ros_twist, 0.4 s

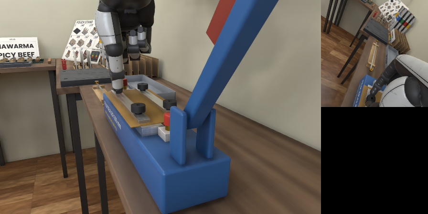R 517 -25 104, 1 0 -100, 19 98 0, 6, tips 21 47 176, 22 85 178, 10 64 89, -15 61 80, -31 59 72. Base. Camera 411 -507 205, 37 88 -31, 92 -39 0

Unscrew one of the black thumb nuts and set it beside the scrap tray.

twist: {linear: {x: 0.000, y: 0.001, z: 0.003}, angular: {x: 0.00, y: 0.00, z: 0.00}}
gripper: {position: 0.000}
thumb: {thumb_x: 0.000, thumb_y: 0.000, thumb_z: 0.000}
index: {index_x: 0.000, index_y: 0.000, index_z: 0.000}
middle: {middle_x: 0.000, middle_y: 0.000, middle_z: 0.000}
ring: {ring_x: 0.000, ring_y: 0.000, ring_z: 0.000}
little: {little_x: 0.000, little_y: 0.000, little_z: 0.000}
cmd_vel: {linear: {x: 0.000, y: 0.000}, angular: {z: 0.000}}
